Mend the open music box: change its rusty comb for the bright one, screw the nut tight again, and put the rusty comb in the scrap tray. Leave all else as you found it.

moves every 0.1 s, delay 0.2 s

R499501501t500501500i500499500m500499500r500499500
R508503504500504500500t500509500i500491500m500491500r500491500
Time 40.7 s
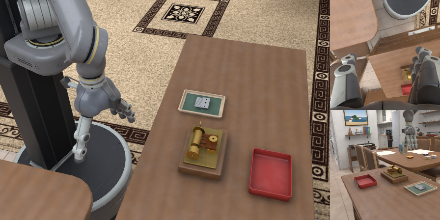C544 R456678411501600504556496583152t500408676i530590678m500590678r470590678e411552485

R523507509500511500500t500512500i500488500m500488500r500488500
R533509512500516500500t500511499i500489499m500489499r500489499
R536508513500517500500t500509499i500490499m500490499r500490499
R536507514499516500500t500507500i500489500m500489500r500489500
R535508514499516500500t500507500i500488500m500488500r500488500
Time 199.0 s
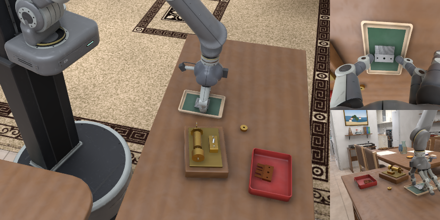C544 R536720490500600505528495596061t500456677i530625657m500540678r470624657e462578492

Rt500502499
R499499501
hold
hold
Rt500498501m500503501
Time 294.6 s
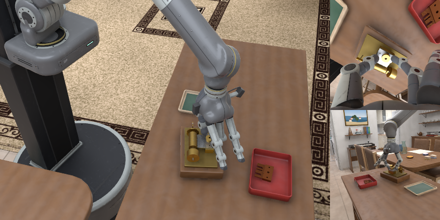C544 R532705435503600497547496412032t500471675i530623659m500527678r470625657e462580486

R500501501500462500500
R499500500500462500500
R498500500500462500500
R499500501500461500500
R499500502500461500500
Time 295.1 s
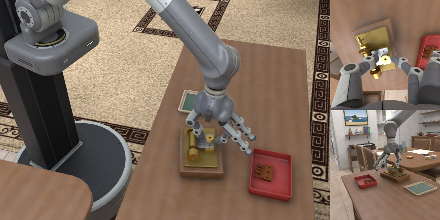C544 R531705434504600500597496475033t500471675i530623659m500528678r470625657e458580478

R499500501500462500500
R498500500500462500500
R499500501500462500500
R499500501500462500500
R499501501500464500500
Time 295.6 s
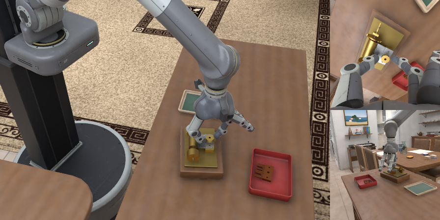C544 R531705432503600503591496542033t500471675i530623659m500528678r470625657e455580474

R499501501500470500500
R499501501500477500500
R499501501500483500500
R499501501500489500500
hold
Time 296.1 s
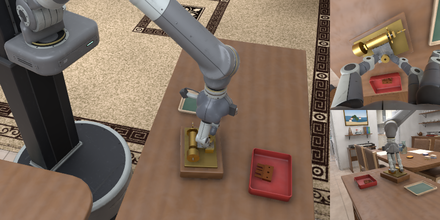C544 R532705432501600504546496588033t500471675i530623659m500527678r470625657e452581469

hold
R499501501500502500500
R499501501501503500500
R499501501502504499500m500499500
R500502500502505499500
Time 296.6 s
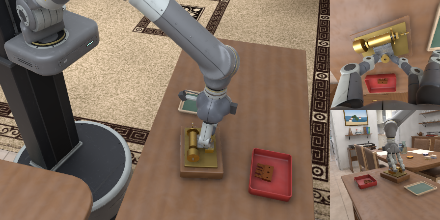C544 R532705431501600505541496591033t500471675i530623659m500528678r470625657e452582468

R500502500502506499500
R500502501502506499500
R499502501502505499500
R499502501501504499500m500501500
hold
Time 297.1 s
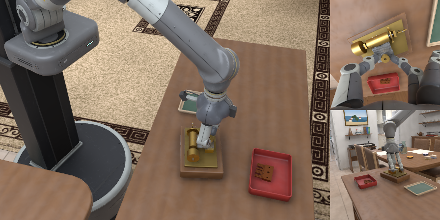C544 R532705431503600508550491586032t500471675i530623659m500527678r470625657e451582467

Rt500498501
hold
hold
R499503503t500504500i500502498m500495500
hold
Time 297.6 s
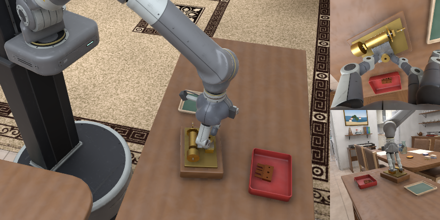C544 R532705431504600509553490584033t500471676i530623659m500527678r470625657e451582466

hold
R499503503t500504500m500495500
Rt500499500m500499500
Rt500506498i500501499m500490497r500497502
Rt500513496i500498502m500480492r500493506
Rt500519493i500494505m500472487r500493506
Rt500519493i500492506m500473488r500492506
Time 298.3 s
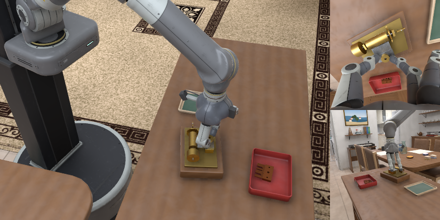C544 R532705431504600509553491584025t500473675i530621661m500521678r470622659e451582467

Rt500520493i500491506r500492506
Ri500494505r500492506
Ri500498501r500492505
Ri500501499r500492505
Ri500499501r500492505
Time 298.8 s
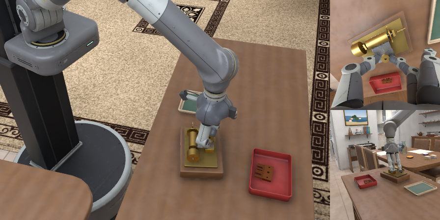C544 R532705431503600508553491584024t500473675i530608670m500521677r470612667e451582467

Ri500495503r500492505
Ri500495503r500492504
Ri500498501r500493504
Ri500498501r500494503
Ri500498501r500496502
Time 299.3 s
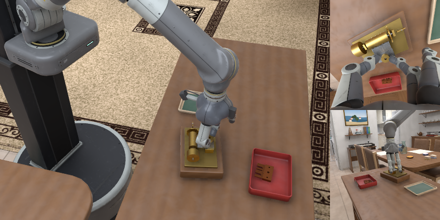C544 R532705431503600508553492584024t500473675i530604673m500521677r470599674e451582467

hold
Ri500497501
hold
Ri500497501
Ri500496502
Ri500495502
hold
Ri500497501
Rm500474489
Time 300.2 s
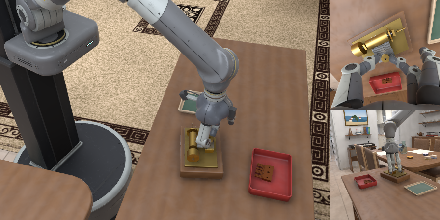C544 R532705431503600508553492584024t500473675i530596676m500521677r470595676e451582467

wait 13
R499503503501501499500
R499503503501502500500
R499503503500504500500
R498502504499506500500
R497502503499506501500
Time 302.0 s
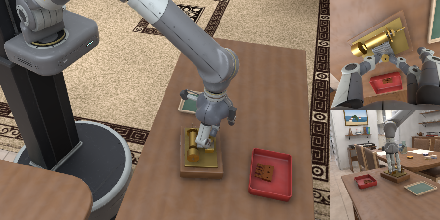C544 R533705431503600507556493583023t500474675i530595676m500520677r470595676e452582468

R497502503500506501500m500474489
R498502502500505501500t500519493
R498502502499504501500
hold
hold
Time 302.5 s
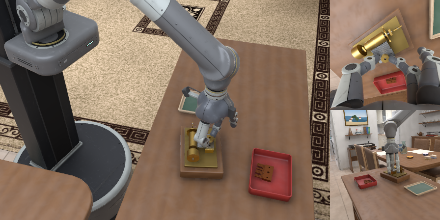C544 R532705432502600504564496577022t500474675i530595676m500519677r470595676e453581470

hold
R498501501
R498500502500501500500
R498500502500502500500
R498500502500504500500
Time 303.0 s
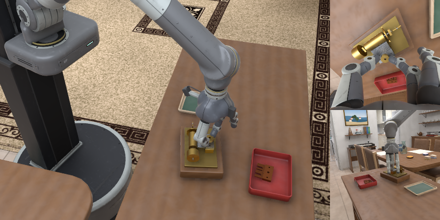C544 R532705432502600504564496576022t500474675i530595676m500519677r470595676e453581470

R498500502501507500500
R498500502501509500500
R499500500500510500500
R499500499500511500500t500517494m500475489
R499500499500511499500
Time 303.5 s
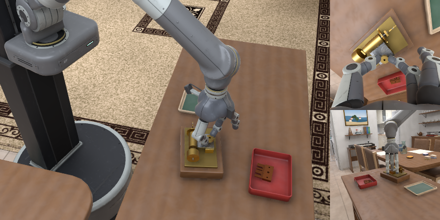C544 R532705433502600504573496568017t500477675i530595676m500518676r470595676e454581471

R499500499499510499500
R499500499499509500500
R499500499500507500500
R498501498500505500500
R498501498499503500500
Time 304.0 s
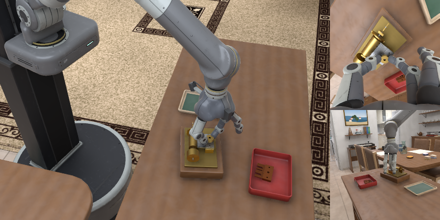C544 R532705433503600504585496552017t500478675i530595676m500518677r470595676e454581472

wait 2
Rt500512496m500481492
Rt500504499m500493498
Rt500499500m500501500
Rt500498500m500502500
Rt500497500
hold
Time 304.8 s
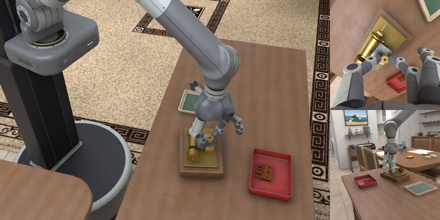C544 R531705433503600503586496550020t500477675i530595676m500520677r470595676e455581473

R499501500t500499500
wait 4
R499502501
hold
hold
R499502500
R500502500
hold
R499502500
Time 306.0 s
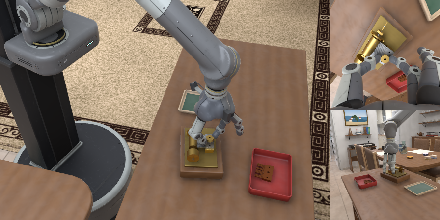C544 R532705432503600503586496550023t500475675i530595676m500521676r470595676e455581473

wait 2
Rt500503501i500530481m500503502r500530481
R498502501
Rt500503501
Rt500505500m500503501
Rt500505500
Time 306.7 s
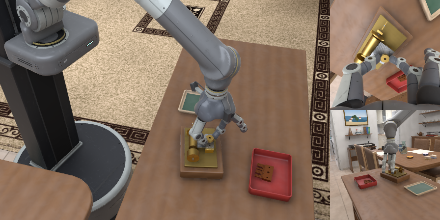C544 R532705432503600503586496550022t500476676i530616664m500522677r470616665e455581473

Rt500501500m500501501
Rt500509496i500499501m500486496r500498502
Rt500518491i500495504m500471488r500494505
Rt500525487i500491507m500462481r500493506
Ri500492507m500464482r500492506
Ri500492506r500492506
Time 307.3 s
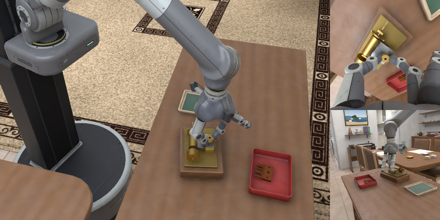C544 R532705432503600503586496550017t500480675i530621660m500520676r470621660e455581473

Rt500524489i500492506r500492506
Ri500492505r500492505
Ri500492505r500492505
Ri500493504r500492505
R499502502500501500500i500492504r500492505
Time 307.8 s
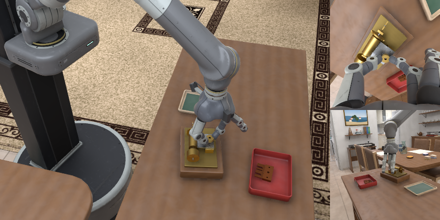C544 R531705432503600503586496550016t500481675i530609669m500520676r470609669e455581472

R499502502500502500500
R499502501500504501500i500494503
R498502501500506501500i500494503r500498501
R498502501500509500500
R498502501499511500500
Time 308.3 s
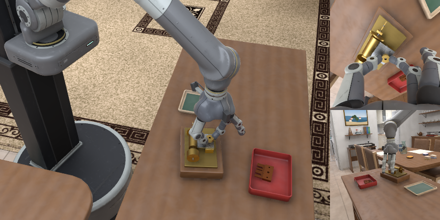C544 R531705432503600504589496545016t500481675i530598675m500520676r470600674e455581473

R498502501499511500500
R498502501500511501500
R498502501500511501500
R498502501500509500500
R498502501500507500500
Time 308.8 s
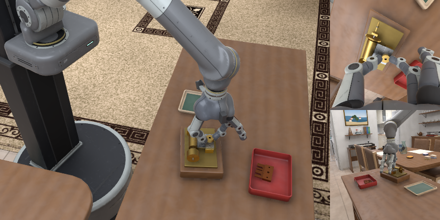C544 R531705432504600503596496528016t500481675i530595676m500520676r470599675e456581474

R498502501500506500500
hold
hold
R499502501500503501500
R499502501500505501500
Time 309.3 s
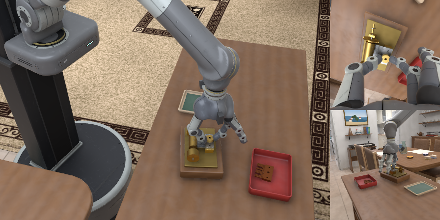C544 R531705433504600502598495518016t500481675i530595676m500520676r470599675e456580475

R499502501500507500500
R499501502499510500500
R499501502499513500500
R499501502500515500500
R499501501500515500500
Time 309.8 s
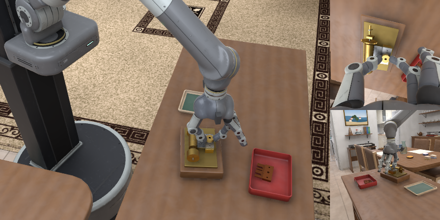C544 R531705433504600501600496502016t500481675i530595676m500520676r470599675e457580477

R499501501500515500500
R499501501500513500500
R500501501500510500500
R500501502500508500500
R500501502500506500500
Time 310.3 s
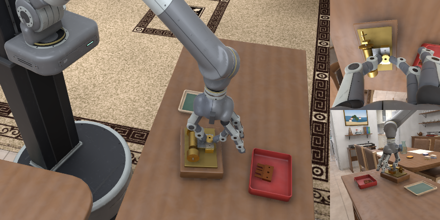C544 R531705434504600500597496476016t500481675i530595676m500520676r470599675e458580478

hold
hold
R500501502500502500500
R500501502500505500500
R500501502500507500500
